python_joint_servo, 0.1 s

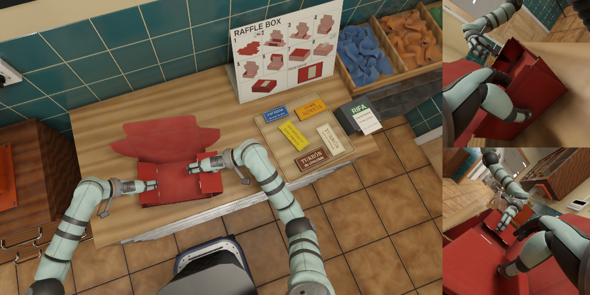R joints 25 25 -7 98 110 -89 -28, 464 -111 111, 11 47 -87, 19 85 49, 57, tips 12 3 104, 18 73 105, 3 72 106. L joints 46 38 -44 81 119 -73 -52, 486 85 43, 11 -23 -97, 15 97 -21, 47, tips 12 -14 104, 17 -74 105, 4 -74 106. Torso joints 309. Base. Camera 256 -112 1010, 28 -10 -95, -33 -94 1
right.servo_j([0.443, 0.432, -0.120, 1.705, 1.921, -1.556, -0.488])
right.gripper.move(0.057)
right.move_thumb(0.012, 0.003, 0.104)
right.move_index(0.018, 0.073, 0.105)
right.move_middle(0.003, 0.072, 0.106)
left.servo_j([0.807, 0.666, -0.768, 1.412, 2.069, -1.272, -0.914])
left.gripper.move(0.047)
left.move_thumb(0.012, -0.014, 0.104)
left.move_index(0.017, -0.074, 0.105)
left.move_middle(0.004, -0.074, 0.106)
torso.move(0.309)
base.move(0.000, 0.000, 0.000)

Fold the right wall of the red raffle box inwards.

right.servo_j([0.429, 0.414, -0.114, 1.684, 1.921, -1.549, -0.526])
right.gripper.move(0.066)
right.move_thumb(0.015, -0.006, 0.104)
right.move_index(0.017, 0.073, 0.104)
left.servo_j([0.821, 0.676, -0.768, 1.426, 2.079, -1.281, -0.890])
left.gripper.move(0.029)
left.move_thumb(0.014, -0.022, 0.103)
left.move_index(0.017, -0.067, 0.105)
left.move_middle(0.004, -0.070, 0.106)
